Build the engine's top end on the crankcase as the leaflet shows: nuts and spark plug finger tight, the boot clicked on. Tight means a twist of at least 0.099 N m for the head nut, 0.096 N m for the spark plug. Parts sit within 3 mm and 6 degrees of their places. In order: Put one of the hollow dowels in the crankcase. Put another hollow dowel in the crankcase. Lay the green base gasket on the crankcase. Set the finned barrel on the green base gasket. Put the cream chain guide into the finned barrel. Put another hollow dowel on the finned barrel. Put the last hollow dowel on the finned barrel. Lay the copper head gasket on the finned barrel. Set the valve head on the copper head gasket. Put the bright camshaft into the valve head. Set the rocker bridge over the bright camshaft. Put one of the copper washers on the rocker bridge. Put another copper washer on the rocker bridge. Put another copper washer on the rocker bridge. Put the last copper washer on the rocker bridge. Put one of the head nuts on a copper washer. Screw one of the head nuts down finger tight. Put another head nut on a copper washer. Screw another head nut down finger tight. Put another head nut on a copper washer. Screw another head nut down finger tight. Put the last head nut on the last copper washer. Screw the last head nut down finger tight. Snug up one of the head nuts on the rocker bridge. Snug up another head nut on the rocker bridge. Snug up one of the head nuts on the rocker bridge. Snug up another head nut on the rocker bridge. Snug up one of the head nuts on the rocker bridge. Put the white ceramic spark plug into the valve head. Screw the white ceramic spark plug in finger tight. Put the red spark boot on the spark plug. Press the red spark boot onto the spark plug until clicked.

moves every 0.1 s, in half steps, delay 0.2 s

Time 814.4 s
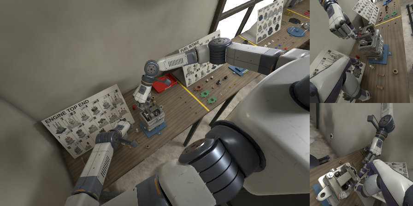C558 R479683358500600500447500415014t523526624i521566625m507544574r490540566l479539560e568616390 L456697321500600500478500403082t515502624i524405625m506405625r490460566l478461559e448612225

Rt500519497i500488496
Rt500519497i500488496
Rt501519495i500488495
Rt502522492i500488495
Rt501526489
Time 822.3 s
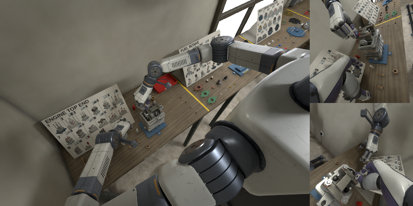C558 R479684358500600500434500425000t535557614i522556623m507544574r490540566l479539560e571616392 L456697321500600500478500403082t515502624i524405625m506405625r490460566l479461559e448612225

Ri499491496
hold
hold
Rt496480511i500505500
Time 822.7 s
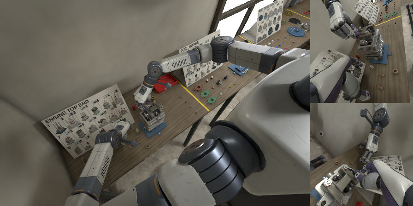C558 R479684358500600500434500425000t540561612i522556622m507544574r490540566l479539560e571616392 L456697321500600500478500403082t515502624i524405625m506405625r490460566l479461559e448612225

Rt497481510i499505500
Rt498483507i498505500
Rt499488502i498505499
Rt500489501i499505499
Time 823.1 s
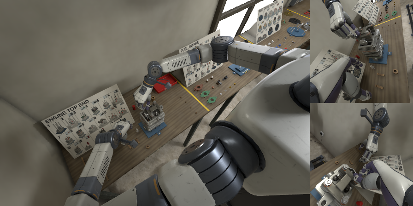C558 R479684358500600500434500425000t538547620i522559622m507544574r490540566l479539560e571616392 L456697321500600500478500403082t515502624i524405625m506405625r490460566l479461559e448612225

Rt500486502i501508501
Rt499483502i501508503
Rt499485502i501504502
Ri500502502
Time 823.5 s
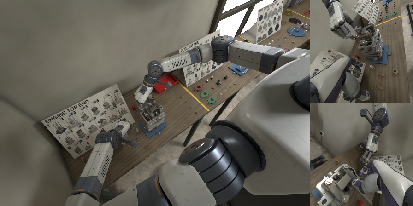C558 R480683358500600500434500425003t537536622i520564621m507544574r490540566l479539560e571616392 L456697321499600500478500403082t515502624i524405625m506405625r490460566l478461559e448612225

Rt500496500i500501501
hold
hold
hold
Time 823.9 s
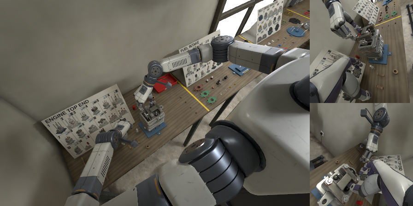C558 R480683358500600500434500425023t537520624i521571625m507544574r490540566l479539560e571616392 L456697321500600500478500403082t515502624i524405625m506405625r490460566l478461559e448612225

Rt486507501i500495500
hold
hold
hold
hold
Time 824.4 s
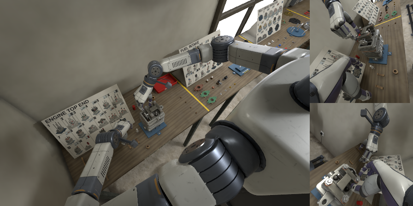C558 R480683358500600500434500425019t530522624i521569625m507544574r490540566l479539560e571616392 L456697321500600500478500403082t515502624i524405625m506405625r490460566l478461559e448612225

hold
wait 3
R500500500500504500500e503492506
R500500500500510500500e504490507
R501498501500512500500
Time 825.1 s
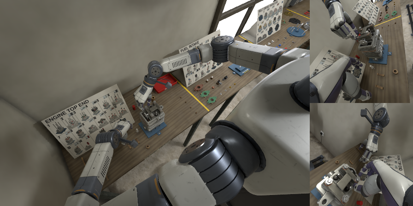C558 R480684358500600500434500425014t523526625i521566625m507544574r490540566l479539560e571616392 L456697321500600500478500403082t515502624i524405625m506405625r490460566l478461559e448612225

R501498501500512500500
hold
hold
hold
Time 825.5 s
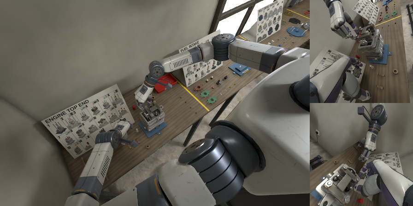C558 R480683359500600500429500430014t523526625i521566625m507544574r490540566l479539560e572614393 L456697321500600500478500403082t515502624i524405625m506405625r490460566l478461559e448612225

Rt500506500i500495500
Rt500519497i500489497
Rt500519496i500489496
Rt501519495i500489496
Rt502522492i500489496
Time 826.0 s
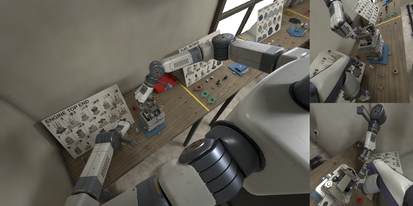C558 R480683359500600500428500430002t523536624i521560624m507544574r490540566l479539560e572614393 L456697321500600500478500403082t515502624i524405625m506405625r490460566l478461559e448612225

Rt502524490
R499500499t503523489i500488495
Rt504522490
hold
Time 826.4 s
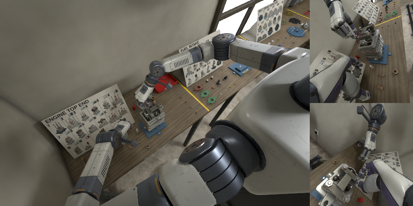C558 R480683359500600500428500430000t523539624i522561624m507544574r490540566l479539560e572614394 L456697321499600500478500403082t515502624i524405625m506405625r490460566l478461559e448612225

Rt504520491i498486495
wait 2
R500500494500522500500
R502500496500540500500
R502498496499536501500
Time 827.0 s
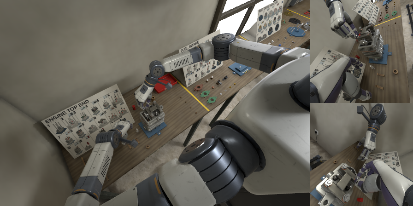C558 R480683359500600500428500430000t525539623i524562624m507544574r490540566l479539560e572614394 L456697321500600500478500403082t515502624i524405625m506405625r490460566l478461559e448612225

hold
hold
hold
R499500496500524500500
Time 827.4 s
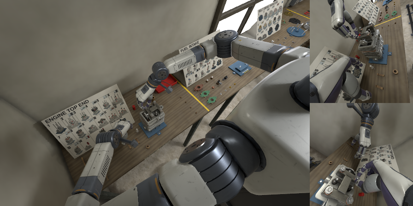C558 R481683359500600500417500445000t524539624i524562624m507544574r490540566l479539560e575612396 L456697321499600500478500403082t515502624i524405625m506405625r490460566l478461559e448612225

R500500497500544500500
R500500497500538500500e501478507
R497500497500518500500e497486503
hold
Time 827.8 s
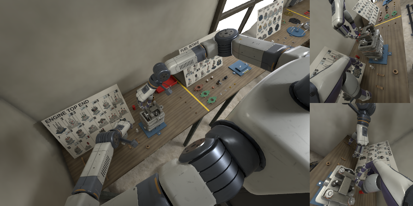C558 R481683360500600500410500456000t524539624i525562624m507544574r490540566l479539560e575610397 L456697321499600500478500403082t515502624i524405625m506405625r490460566l478461559e448612225

hold
hold
Rt511520491
hold
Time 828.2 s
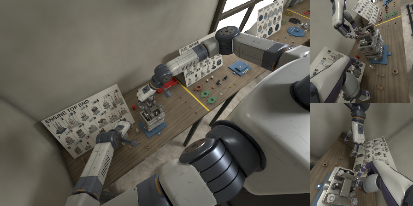C558 R481683360500600500407500463000t523539624i525562624m507544574r490540566l479539560e575608397 L456697321499600500478500403082t515502624i524405625m506405625r490460566l478461559e448612225

Rt511520490
hold
Ri497487495
Rt505509494i498489495
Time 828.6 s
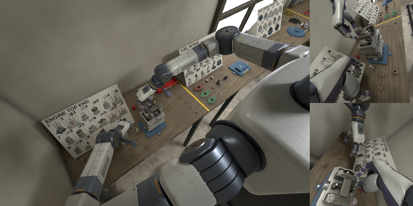C558 R481683360500600500407500463000t526538624i525562624m507544574r490540566l479539560e575608397 L456697321499600500478500403082t515502624i524405625m506405625r490460566l478461559e448612225

Ri498491496
Rt504503498i499491496
Rt503502499
R504500504
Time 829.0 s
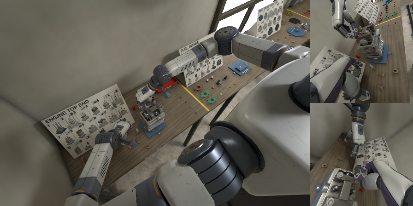C558 R480684358500600500407500463000t539558613i523556622m507544574r490540566l479539560e574608397 L456697321500600500478500403082t515502624i524405625m506405625r490460566l478461559e448612225

hold
hold
hold
Rt495480511i500505500
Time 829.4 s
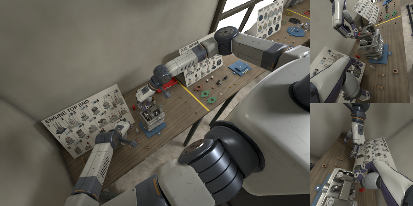C558 R480683359500600500407500464000t541560612i524556622m507544574r490540566l479539560e574608397 L456697321500600500478500403082t515502624i524405625m506405625r490460566l478461559e448612225

Rt496482509i499506500
Rt497484506
Rt499489502i498506499
Rt499488502i498506499
Rt499485502i500505499
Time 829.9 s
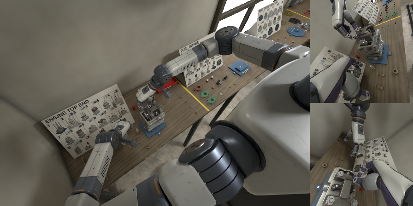C558 R481683359500600500407500464000t538543621i524562622m507544574r490540566l479539560e575608397 L456697321500600500478500403082t515502624i524405625m506405625r490460566l478461559e448612225

Rt500483502i501508502
Rt500482501i501504502
Rt500481500i499501502
Rt500488500i499500501
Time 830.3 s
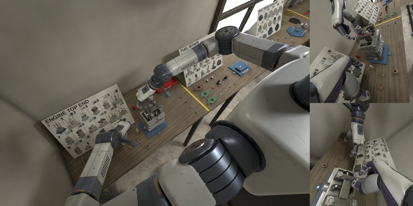C558 R480683359500600500407500464013t537529623i523569622m507544574r490540566l479539560e575608397 L456697321500600500478500403082t515502624i524405625m506405625r490460566l478461559e448612225

Rt500498500i499500501
Rt500504500i499501501
Rt500506500
Rt486511502i499495501
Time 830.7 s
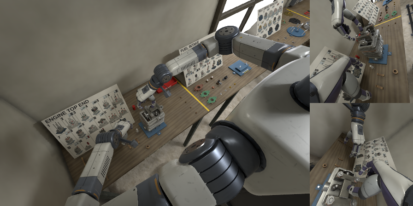C558 R480683359501600500407501464030t537513623i522571624m507544574r490540566l479539560e575608397 L456697321500600500478500403082t515502624i524405625m506405625r490460566l478461559e448612225

hold
Rt486509501
Rt494505500i500498500
Rt499502500
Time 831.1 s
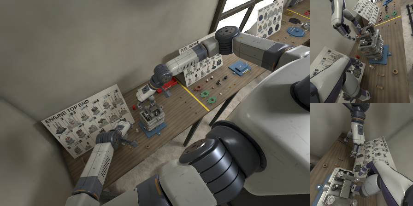C558 R481683359501600500407501464021t531521624i521569625m507544574r490540566l479539560e575608397 L456697321499600500478500403082t515502624i524405625m506405625r490460566l478461559e448612225

Rt501500500
hold
hold
hold
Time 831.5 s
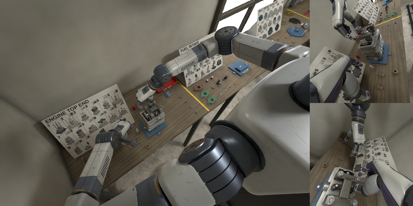C558 R480684359501600500407501464013t522527625i521566625m507544574r490540566l479539560e575608397 L456697321500600500478500403082t515502624i524405625m506405625r490460566l478461559e448612225

hold
R499500501500492500500
R497500500500482500500
R499498499500476500500
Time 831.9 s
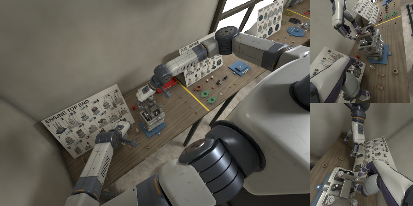C558 R480684359500600500407500463013t522527625i521566625m507544574r490540566l479539560e575608397 L456697321500600500478500403082t515502624i524405625m506405625r490460566l478461559e448612225

R499500499500474500500
R499500499
R499500499499492501500
hold
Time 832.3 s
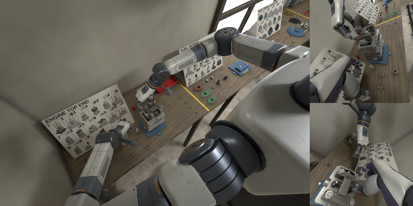C558 R480683359500600500413500450013t522527625i521566625m507544574r490540566l479539560e574609396 L456697321499600500478500403082t515502624i524405625m506405625r490460566l478461559e448612225

hold
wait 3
R501500499
hold
hold
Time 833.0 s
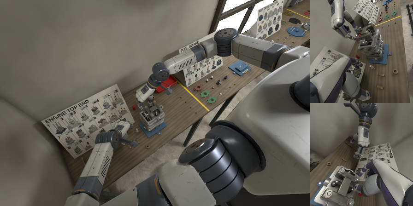C558 R480683359500600500414500449013t522527625i521566625m507544574r490540566l479539560e574610396 L456697321500600500478500403082t515502624i524405625m506405625r490460566l478461559e448612225

hold
Rt500507500i500493500
Rt501523495i500486495
Rt502523494i500486495
Rt502522493i500486495
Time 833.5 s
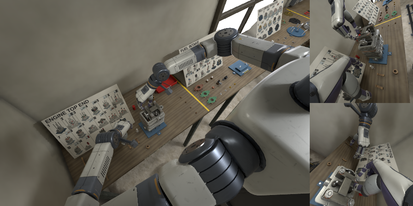C558 R480683359500600500414500449013t522527625i521566625m507544574r490540566l479539560e574610396 L456697321500600500478500403082t515502624i524405625m506405625r490460566l478461559e448612225

Rt502527489i499487495
R499500499t503526489
Rt504525489i498486494
Rt506524489
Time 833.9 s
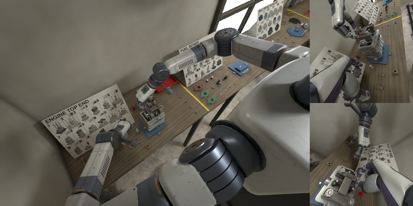C558 R481683359500600500414500449000t523538624i523561625m507544574r490540566l479539560e574610396 L456697321499600500478500403082t515502624i524405625m506405625r490460566l478461559e448612225

Rt507523489i498484494
hold
hold
R499500496500526500500e506498503
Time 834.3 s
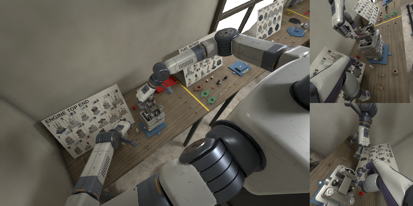C558 R481683359500600500414500448000t524539624i522562625m507544574r490540566l479539560e574610396 L456697321499600500478500403082t515502624i524405625m506405625r490460566l478461559e448612225

R500500497500546500500e513506505
R500498497500542500500
R499500496500522500500
hold
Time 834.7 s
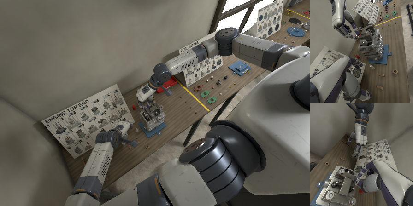C558 R481683359500600500408500460000t526539624i522562625m507544574r490540566l479539560e576610397 L456697321499600500478500403082t515502624i524405625m506405625r490460566l478461559e448612225

hold
hold
R497500497500526500500
R499500499500546500500
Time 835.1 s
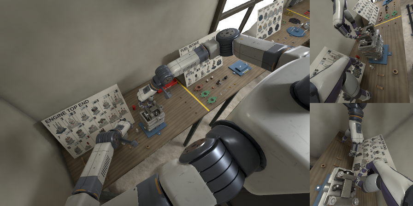C558 R481683359500600500405500469000t525539624i522562625m507544574r490540566l479539560e576611397 L456697321499600500478500403082t515502624i524405625m506405625r490460566l478461559e448612225

R499500499500542500500
hold
hold
R495500491499502501500
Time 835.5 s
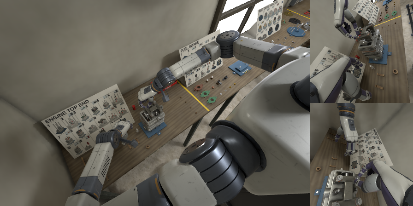C558 R482683359500600500401500489000t524539624i522562625m507544574r490540566l479539560e578613397 L456697321499600500478500403082t515502624i524405625m506405625r490460566l478461559e448612225

hold
hold
hold
Rt501487500i500507500
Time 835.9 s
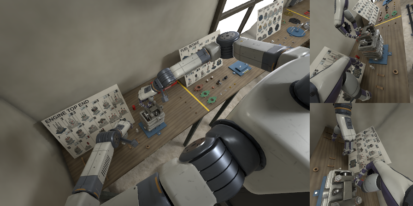C558 R482684361500600500400500492000t527540624i521559624m507544574r490540566l479539560e578614397 L456697322499600500478500403082t515502624i524405625m506405625r490460566l478461559e448612225

Rt503488499i499507500
Rt504488498i498507499
Rt501486499i499507499
Rt499490501i501504500
